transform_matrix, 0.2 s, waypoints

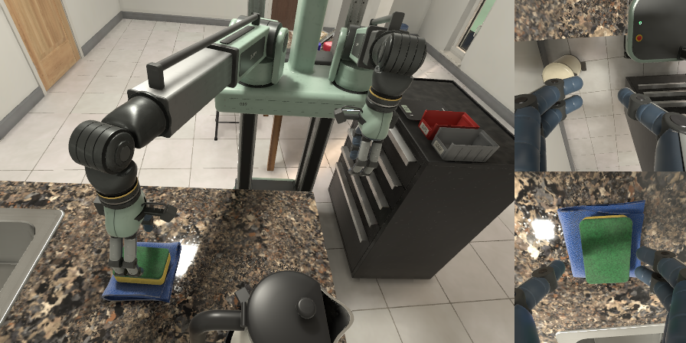R 672 -398 1003, 0 0 -100, 100 -7 0, 76, tips 0 -47 145, 12 46 147, -12 46 147. L 490 52 1084, 0 0 -100, -99 11 0, 37, tips 0 28 145, 12 -26 146, -12 -27 147. Camera 973 -220 1503, -72 7 -69, 2 100 8
right matrix: 0.066 0.998 0.000 0.672 0.998 -0.066 -0.002 -0.398 -0.002 0.000 -1.000 1.003; gripper: 0.076; thumb: 0.000 -0.047 0.145; index: 0.012 0.046 0.147; middle: -0.012 0.046 0.147
left matrix: -0.106 -0.994 0.003 0.490 -0.994 0.106 0.000 0.052 0.000 -0.003 -1.000 1.084; gripper: 0.037; thumb: 0.000 0.028 0.145; index: 0.012 -0.026 0.146; middle: -0.012 -0.027 0.147

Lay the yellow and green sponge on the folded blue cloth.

right matrix: 0.066 0.998 -0.003 0.601 0.998 -0.066 -0.001 -0.372 -0.001 -0.002 -1.000 1.071; thumb: 0.000 -0.048 0.146
left matrix: -0.106 -0.994 0.002 0.491 -0.994 0.106 0.000 0.051 0.000 -0.002 -1.000 1.084; gripper: 0.038; thumb: 0.000 0.029 0.146; index: 0.012 -0.026 0.147
